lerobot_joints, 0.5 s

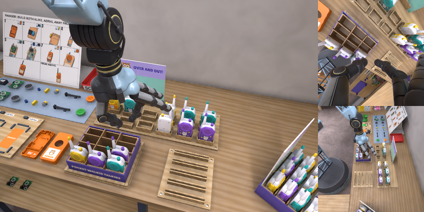R joints -29 32 -8 118 -3 26 49, 620 195 189, 11 -6 -99, 90 -42 13, 18, tips 0 -22 176, 30 125 157, 0 20 177, -30 124 157. Torso joints 604. Camera 341 -167 650, 57 48 -67, 66 -75 3
{"j1.pos": -28.5, "j2.pos": 31.9, "j3.pos": -8.2, "j4.pos": 118.0, "j5.pos": -2.9, "j6.pos": 25.6, "j7.pos": 49.1, "grip.pos": 12, "thumb_x.pos": 0.0, "thumb_y.pos": -21.5, "thumb_z.pos": 175.7, "index_x.pos": 30.3, "index_y.pos": 124.7, "index_z.pos": 157.0, "middle_x.pos": 0.0, "middle_y.pos": 19.6, "middle_z.pos": 177.5, "ring_x.pos": -30.3, "ring_y.pos": 124.2, "ring_z.pos": 157.1, "t1.pos": 604.4}

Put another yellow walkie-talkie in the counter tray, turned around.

{"j1.pos": -9.5, "j2.pos": 34.7, "j3.pos": 9.2, "j4.pos": 112.7, "j5.pos": -12.1, "j6.pos": 26.4, "j7.pos": 8.6, "grip.pos": 12, "thumb_x.pos": 0.0, "thumb_y.pos": -22.0, "thumb_z.pos": 175.9, "index_x.pos": 30.3, "index_y.pos": 125.4, "index_z.pos": 156.5, "middle_x.pos": 0.0, "middle_y.pos": 19.8, "middle_z.pos": 177.7, "ring_x.pos": -30.3, "ring_y.pos": 124.7, "ring_z.pos": 156.7, "t1.pos": 604.4}
